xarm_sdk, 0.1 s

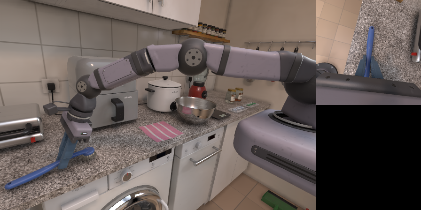R 518 499 31, 14 33 -93, 98 9 18, 18. Camera 2 533 389, 73 -61 -31, -62 -78 7
arm.set_servo_cartesian([517.7, 498.6, 31.3, 169.1, -18.4, 98.5])
arm.set_gripper_position(119)

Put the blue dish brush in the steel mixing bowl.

arm.set_servo_cartesian([517.5, 490.6, 70.9, 169.1, -18.3, 98.4])
arm.set_gripper_position(2)
